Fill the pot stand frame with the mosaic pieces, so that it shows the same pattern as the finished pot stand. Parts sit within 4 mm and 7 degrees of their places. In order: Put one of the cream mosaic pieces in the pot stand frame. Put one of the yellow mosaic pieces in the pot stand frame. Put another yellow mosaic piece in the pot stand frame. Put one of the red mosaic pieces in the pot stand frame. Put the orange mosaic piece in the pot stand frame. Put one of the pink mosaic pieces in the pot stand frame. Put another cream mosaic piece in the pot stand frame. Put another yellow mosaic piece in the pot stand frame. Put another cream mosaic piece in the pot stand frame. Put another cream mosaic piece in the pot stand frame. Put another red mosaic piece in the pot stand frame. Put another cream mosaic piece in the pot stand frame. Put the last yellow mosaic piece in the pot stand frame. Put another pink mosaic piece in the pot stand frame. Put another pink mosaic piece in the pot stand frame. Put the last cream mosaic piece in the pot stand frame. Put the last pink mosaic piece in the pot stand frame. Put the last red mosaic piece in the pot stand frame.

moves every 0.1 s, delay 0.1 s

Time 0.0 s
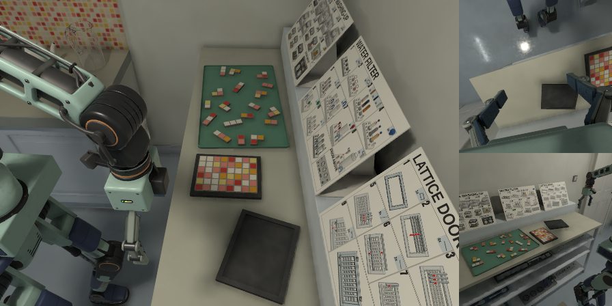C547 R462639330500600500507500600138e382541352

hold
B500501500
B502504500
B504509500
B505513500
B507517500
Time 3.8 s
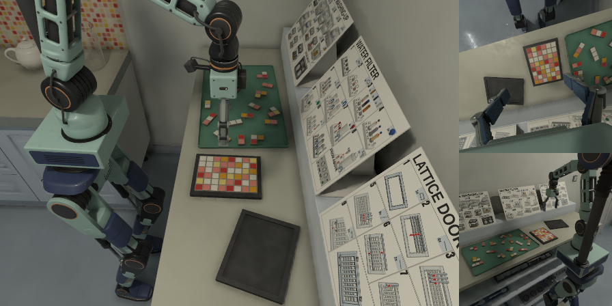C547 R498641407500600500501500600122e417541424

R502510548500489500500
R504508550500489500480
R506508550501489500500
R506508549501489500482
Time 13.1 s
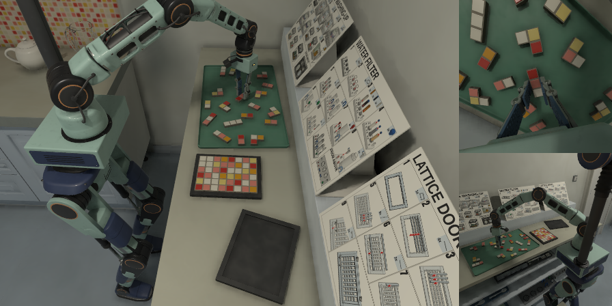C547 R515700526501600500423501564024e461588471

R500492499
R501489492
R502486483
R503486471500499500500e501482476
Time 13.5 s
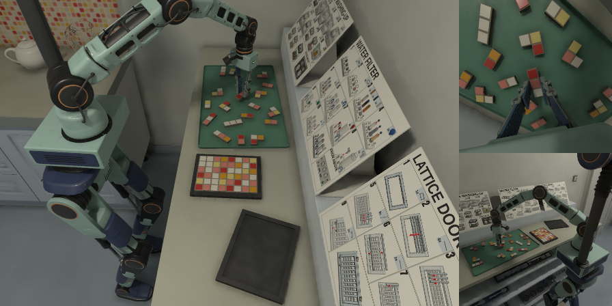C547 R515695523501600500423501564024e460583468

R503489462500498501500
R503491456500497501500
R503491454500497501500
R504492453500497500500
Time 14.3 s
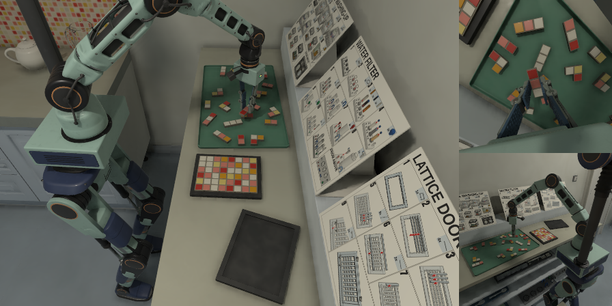C547 R518689487500600500419500559024e459570446

R506496452500498500500
R506497451500498500500
R507499450499497500500
R507500451499497501500
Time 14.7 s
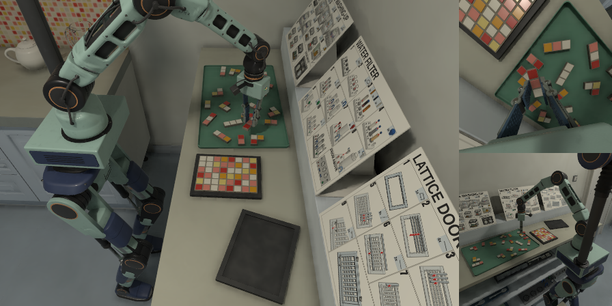C547 R521688463501600500416501555024e457566432

R508500451
R506499451500498500500
R505498450500497499500
R504498452500497500500
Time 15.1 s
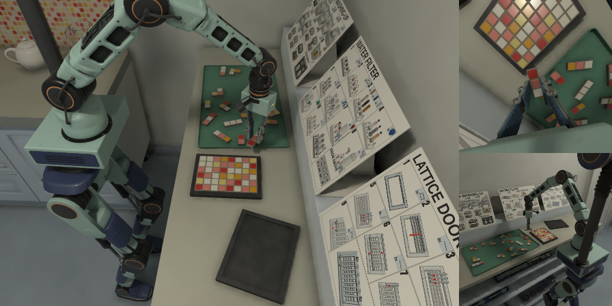C547 R524687441501600500414500552024e456565421

R503500453499498500500
R504500452499498500500
R504499452500497500500
R505500449500497500500
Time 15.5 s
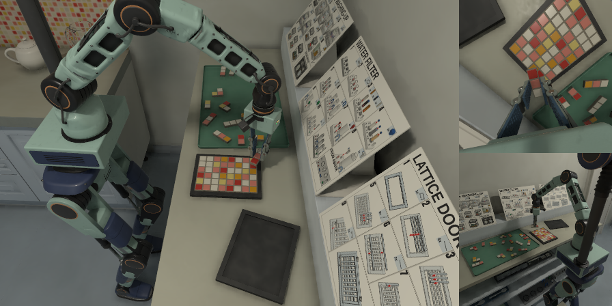C547 R525687420500600500412500548024e454566411

R505502448499498500500
R506502451499498500500
R506502452500497500500
R504503452500497500500
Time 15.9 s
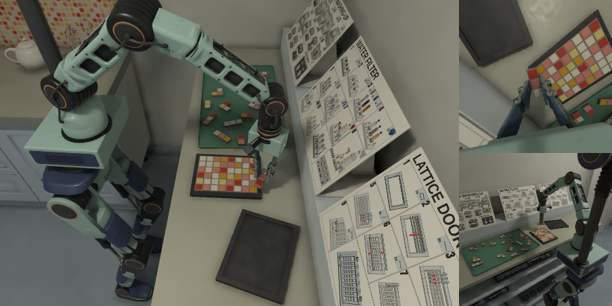C547 R528688398500600500411500545024e454570400

R503502451499498499500
R503501453499498499500
R503501454500497500500
R504502454500497500500
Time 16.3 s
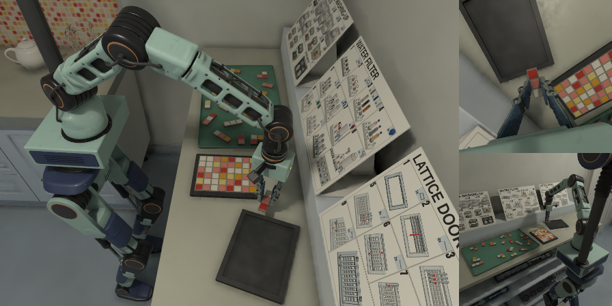C547 R529688377500600500409500541024e454576391

R504503453
R504503452499498500500
R505502452499497499500
R504503452499497499500
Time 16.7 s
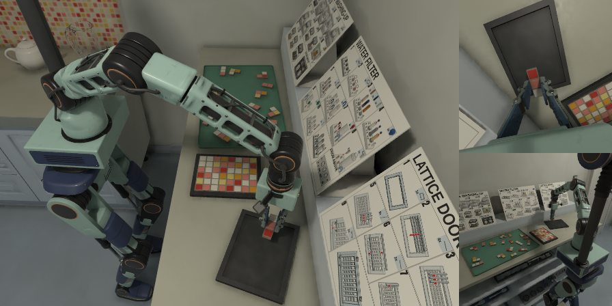C547 R531690356500600500407500538024e455585382

R503505453
R504508456500498500500
R504509460499498500500
R503510467499498500500
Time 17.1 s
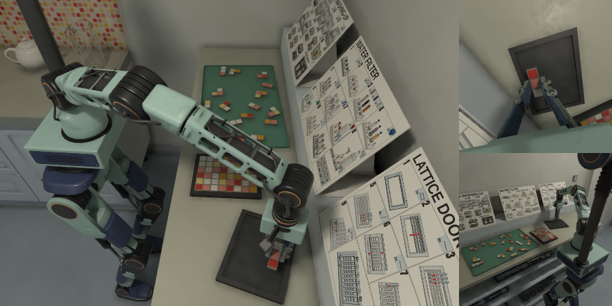C547 R532692339500600501406500535024e456595377

R503510477
R502509486
R502507493
R501503497
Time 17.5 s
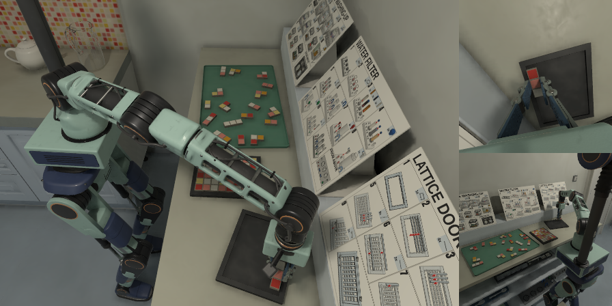C547 R533696330500600500406500534024e459609374

hold
hold
hold
R500501499500499500500
R500503499
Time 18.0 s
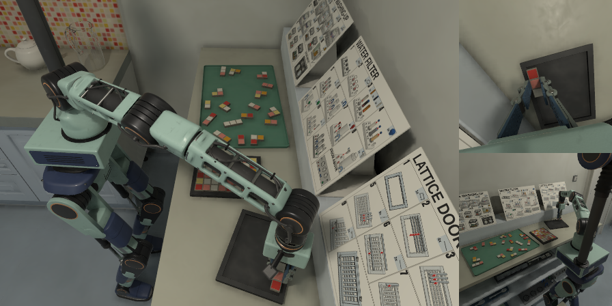C547 R533697329500600500406500533024e459610374

R499505499500498500500
R499505499
R499504499
R499503499
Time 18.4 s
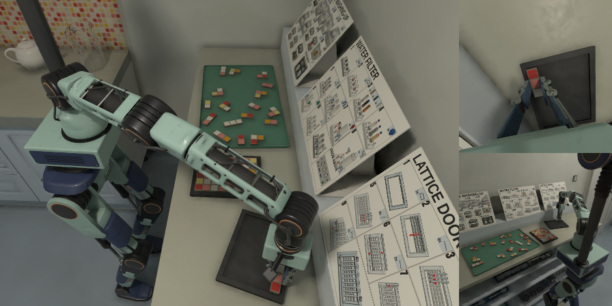C547 R532698329500600500405500531024e459610374

R500502500
R500501500
hold
R500500500
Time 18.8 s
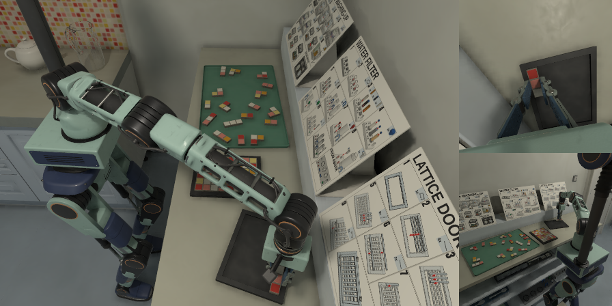C547 R532699329500600500405500531024e459611373

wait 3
R501501501500501500500
R500501501500502500500
R499501500
R499502500
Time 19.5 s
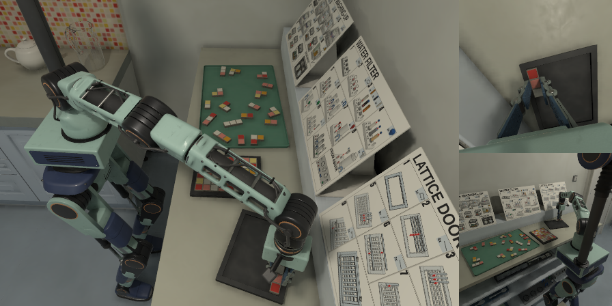C547 R532700329500600500406500533024e459611374

R499503500
hold
R500501500
hold
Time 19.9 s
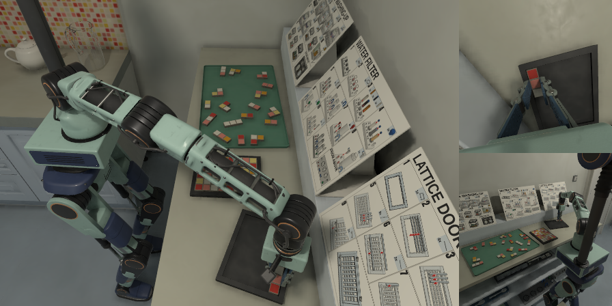C547 R532701329500600500406500533024e459611373

hold
hold
R501501500
hold
R501501500
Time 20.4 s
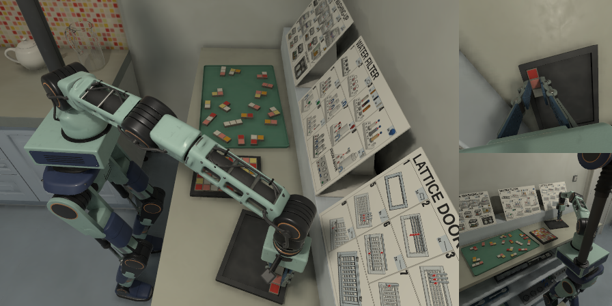C547 R532701329500600500406500533024e459612373

hold
hold
R501501499
hold
R501501499500501500500
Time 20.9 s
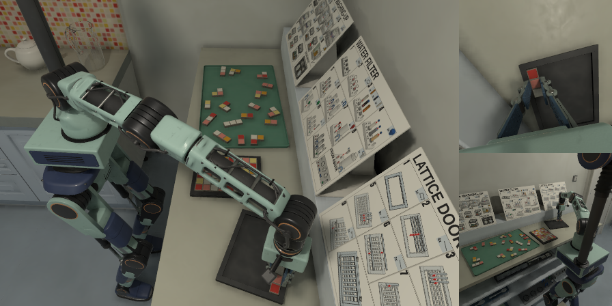C547 R533701329500600500406500533024e459612373

hold
R501501498
hold
hold
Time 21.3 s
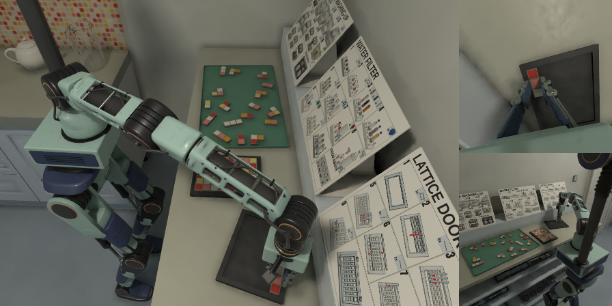C547 R533701329500600500406500534024e460613374

R500501498500500499515
R500501498500500499506
R501501498500500500500
hold
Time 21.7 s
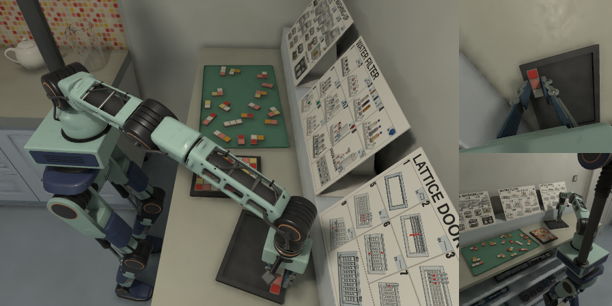C547 R533701328501600500406501534030e459613373

R500501500
hold
hold
R500499500
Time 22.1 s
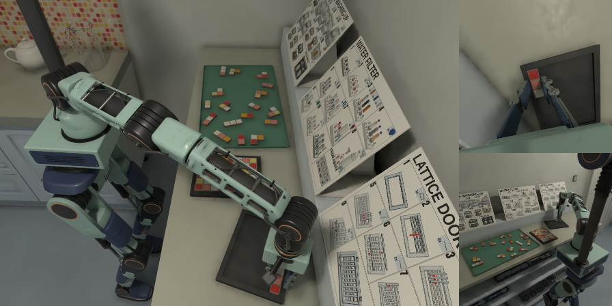C547 R533701328501600500406501534030e460613373

R500498500
R500496500
R500494500
R500494500
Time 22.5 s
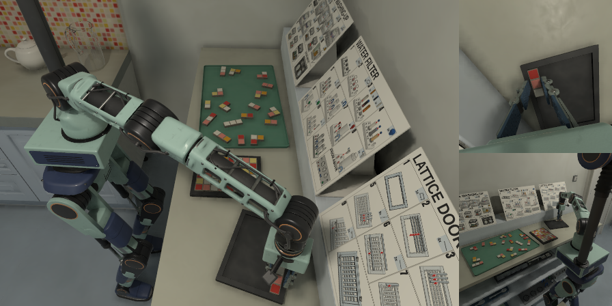C547 R533699328500600500406500534030e460613374

R500493501
R499489508500503500500
R497485517500505500503
R494485528500508500500
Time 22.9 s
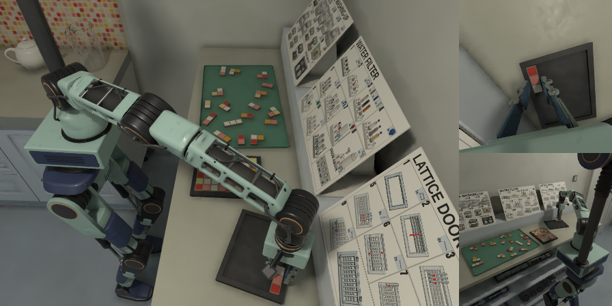C547 R533696331501600500407500536030e459609374

R492488537500511500500
R490491543500513500503e488458512
R488494546500514500506
R489495547501515501500
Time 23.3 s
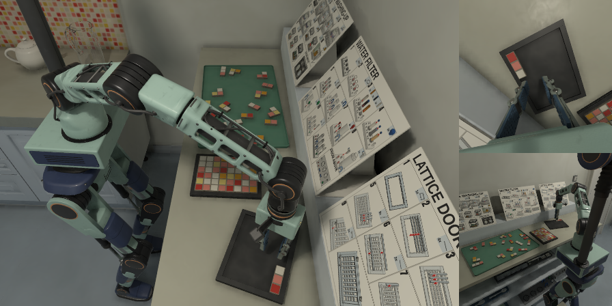C547 R529691347501600499414501552039e454590378

R491494548501515501503
R493495549501515501500
R491496548501514500503
R490498547501514500500
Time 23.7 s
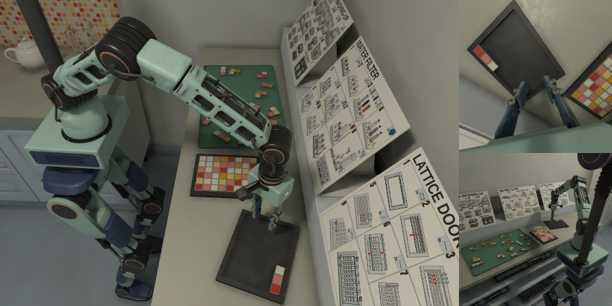C547 R525689368501600499428501570045e452576388

R489498546500514501503
R489498547500515501500
R489497547501515500500
R489497548501514500500
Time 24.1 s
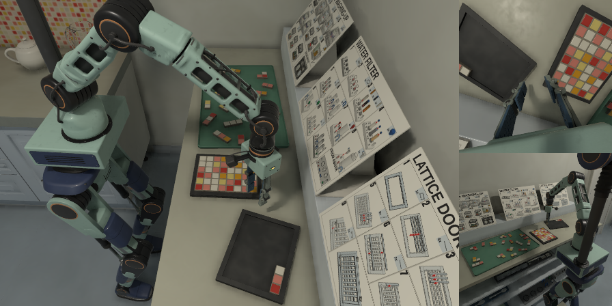C547 R521688389501600499446501584049e450567399

R489497549501514501505
R490498549500514501500
R490499549500515500500
R490500549500515500500
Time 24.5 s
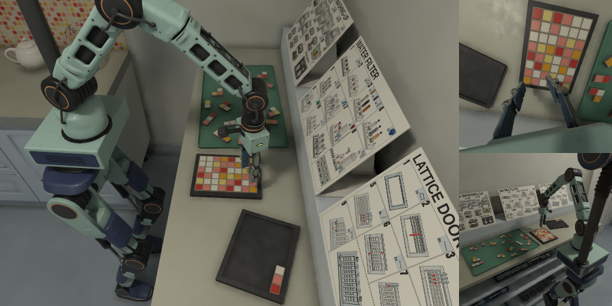C547 R516687410501600499465501594054e449561411

R490500549501515501504
R492499547501515501500
R493498547500514500500
R493498548500514500500
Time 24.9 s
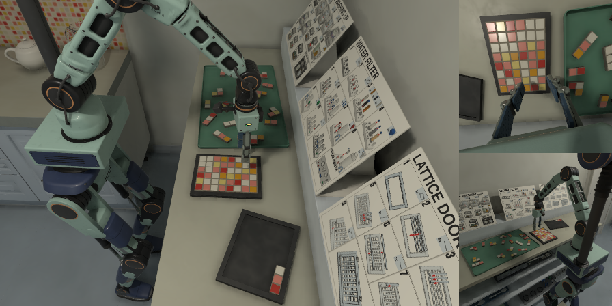C547 R512686434501600499490501599058e447557426

R492499547501515500500
R491501546501515500500
R490503547500515500505
R489503548500514500500
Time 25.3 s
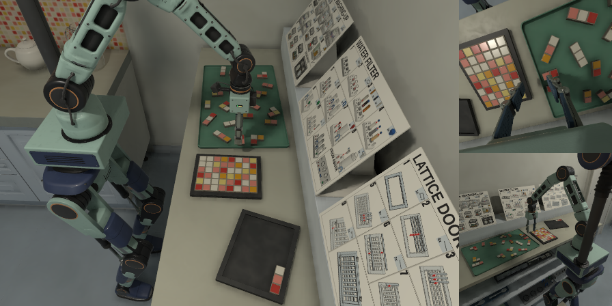C547 R509687451500600499510501600058e447557434

R488502549500514500500
R489502548501515500497
R490501548501515500500
R490502547500514500500
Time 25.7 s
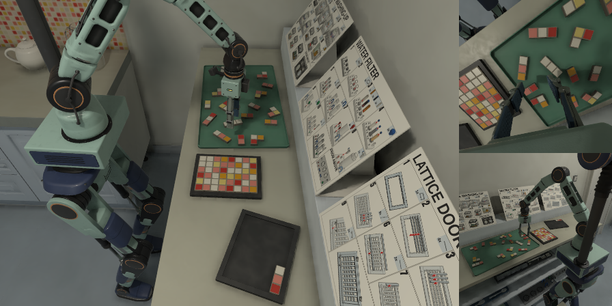C547 R504688473500600499532501595059e445557446

R490502548500514500500
R491503546501514500500
R491505545501514500500
R490506544500514500500
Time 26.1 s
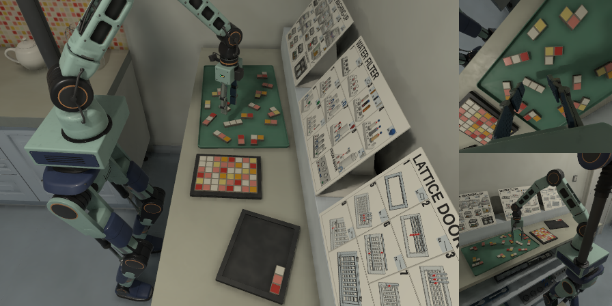C547 R500689493500600499551501586059e444560458

R490508542500512500500
R493508534501509500500
R495508525501507500500e502509513
R497508515500505500500
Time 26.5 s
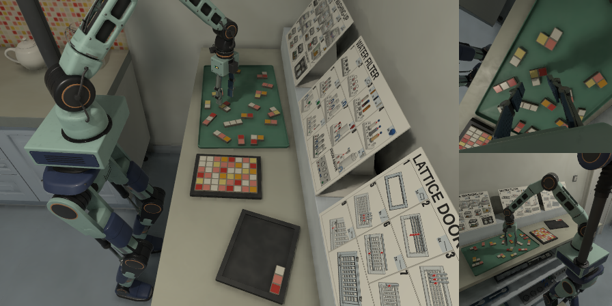C547 R497692510500600499565501576059e443565469

R498507508
R499504503501501499500
hold
hold
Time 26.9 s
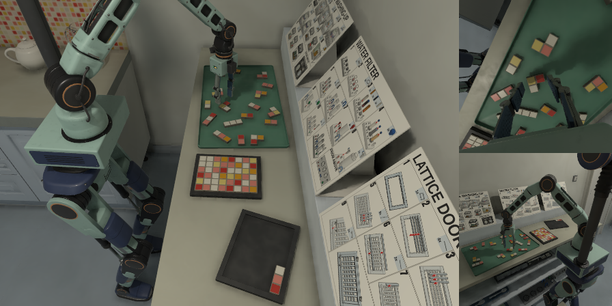C547 R496694513500600500568500574059e443567472

hold
R501504500
R501508501
R501510501
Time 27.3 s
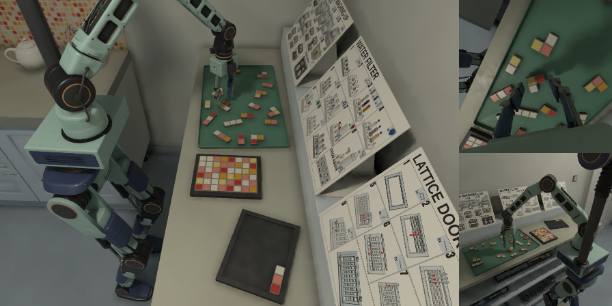C547 R496695513500600500568500574059e444567472

R501510500
R501509499
R501509499
R500507499
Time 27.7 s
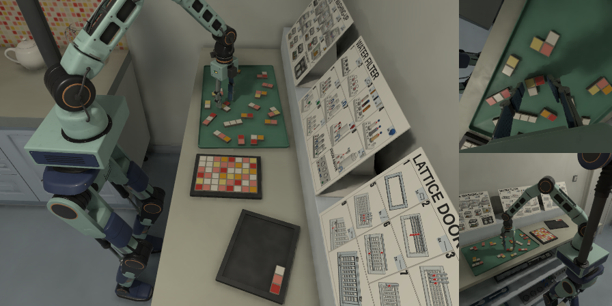C547 R497700513500600500568500574059e446570473

R500505499
hold
hold
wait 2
R500501501500500500483
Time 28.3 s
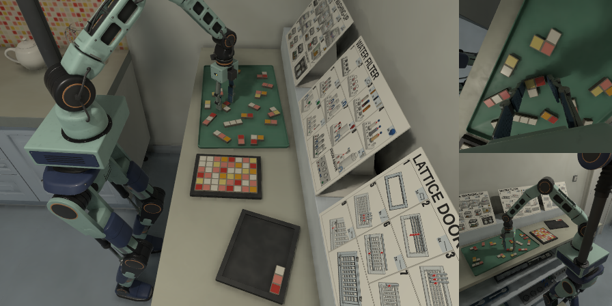C547 R497702512500600500568500574059e446571473

hold
hold
hold
hold
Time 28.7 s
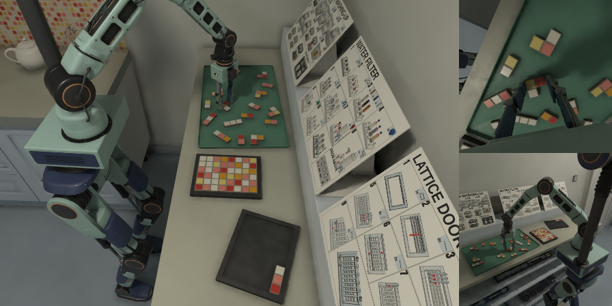C547 R497702513500600500568500574049e446571474

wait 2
R500498500
R500496500
R500495500
R500494500
R500492498
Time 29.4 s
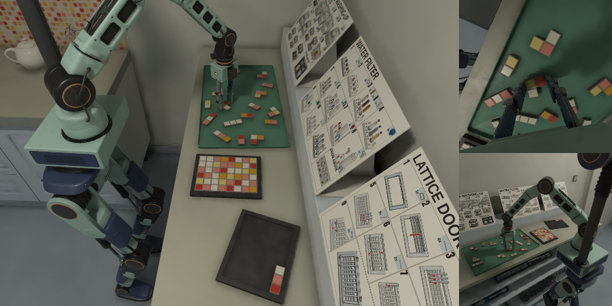C547 R497700513500600500568500574049e446570473

R501489491500497501500
R502487482500494501500
R505487472500491500500
R506488464500489500500
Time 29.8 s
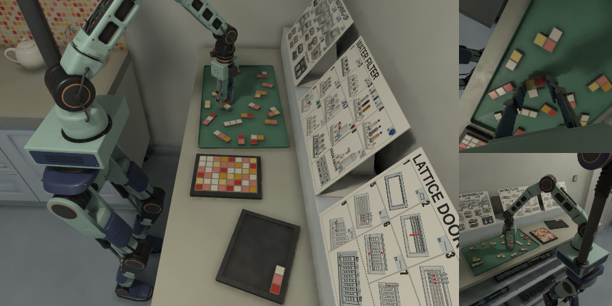C547 R497696509500600500564500577049e445567469

R507490456499487500500
R506492453499486500500
R505493452500486501500
R506492452500486501500
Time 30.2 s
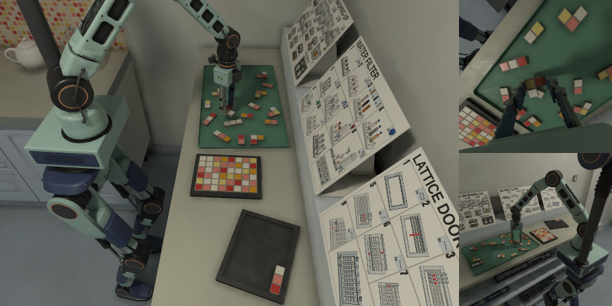C547 R500692491500600500549500587049e445561458

R507493452500485500500
R507495452499485500500
R507496452499486500500
R507497450499486500500
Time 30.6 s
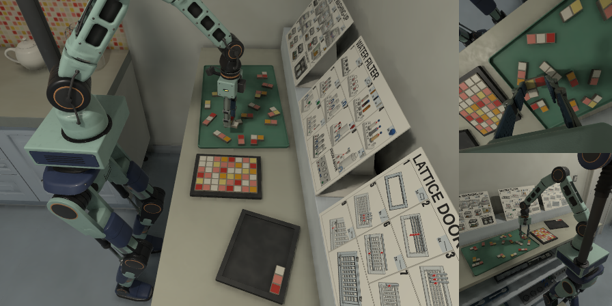C547 R503689467500600500525500597049e445556442

R506498451500486500500
R507498452500485500500
R507498452499485500500
R507498452499485500500
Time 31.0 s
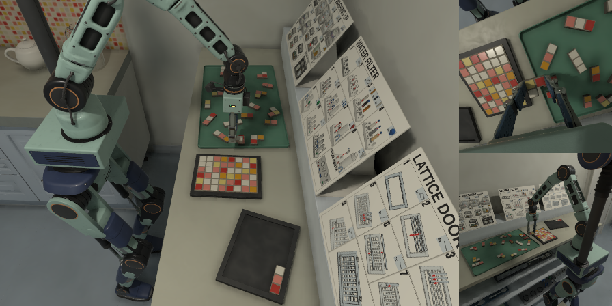C547 R505688448501600500506500600049e445555433

R508499451499485500500
R509501450499486500500
R508501452500486500500
R507499452500485500500e501505469
